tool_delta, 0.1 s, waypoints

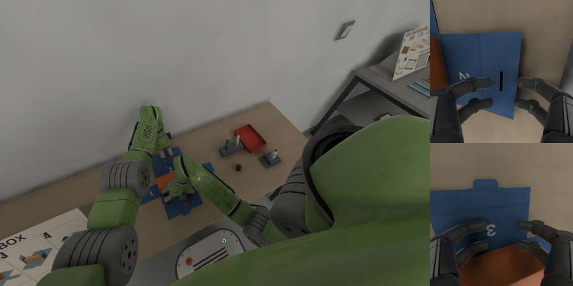R -168 744 214, -28 95 -14, -86 -32 -39, 43, tips 18 -29 130, 18 30 131, -18 30 131, -18 -30 130. L -240 734 427, 6 99 -13, -43 15 89, 35, tips 18 30 131, 18 -21 127, -18 -21 127, -18 30 130. Base. Camera 754, 0 83 56, 100 0 0

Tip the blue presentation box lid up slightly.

R500498507498500498501t500498502i500499500m500499500r500501500 L500486492499500501497t500496499i500498502m500498502r500493499 B500500500
